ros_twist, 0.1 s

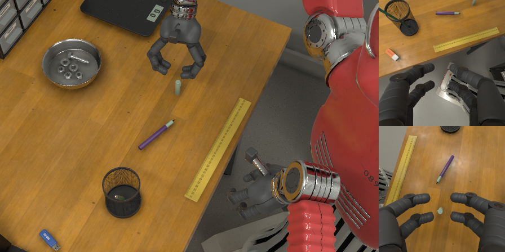R 341 -397 107, 27 41 -87, 83 -56 -1, 31, tips 18 -25 131, 18 21 131, -18 22 131, -18 -22 131. L 318 -30 173, 19 -43 -88, -91 -40 0, 26, tips 18 21 147, 18 -21 147, -18 -21 147, -18 21 147. Camera 643 386 1257, -21 -47 -86, -94 34 4

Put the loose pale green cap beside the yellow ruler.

right_twist: {linear: {x: -0.048, y: -0.056, z: -0.055}, angular: {x: -0.19, y: 0.10, z: -0.06}}
right_gripper: {position: 0.027}
right_thumb: {thumb_x: 0.000, thumb_y: 0.016, thumb_z: -0.007}
right_index: {index_x: 0.000, index_y: -0.022, index_z: -0.013}
right_middle: {middle_x: 0.000, middle_y: -0.017, middle_z: -0.010}
right_ring: {ring_x: 0.000, ring_y: 0.019, ring_z: -0.009}
left_twist: {linear: {x: 0.000, y: 0.000, z: 0.000}, angular: {x: 0.00, y: 0.00, z: 0.00}}
left_gripper: {position: 0.026}
left_thumb: {thumb_x: 0.000, thumb_y: 0.000, thumb_z: 0.000}
left_index: {index_x: 0.000, index_y: 0.000, index_z: 0.000}
left_middle: {middle_x: 0.000, middle_y: 0.000, middle_z: 0.000}
left_ring: {ring_x: 0.000, ring_y: 0.000, ring_z: 0.000}
